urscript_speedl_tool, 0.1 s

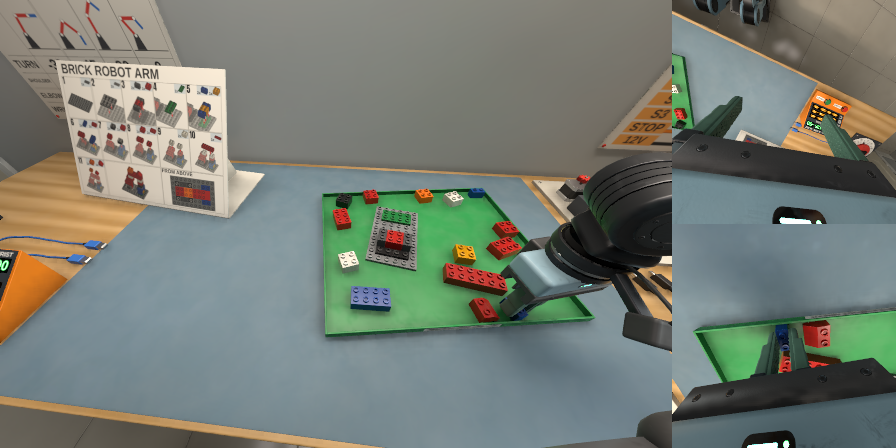R 282 338 155, 0 100 1, -98 0 -18, 14. L -364 44 57, 0 100 0, -100 0 -9, 110. Base. Head -5 45. Camera 363, 0 71 70, 100 0 0

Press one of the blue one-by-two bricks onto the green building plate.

speedl(in_tool([-0.022, 0.011, -0.119, 0.00, 0.00, 0.04]), a=5) # right
rq_move(255) # right
speedl(in_tool([0.000, 0.000, 0.000, 0.00, 0.00, 0.00]), a=5) # left
rq_move(0) # left
set_base([0.000, 0.000, 0.00])
set_head([0.00, 0.00])
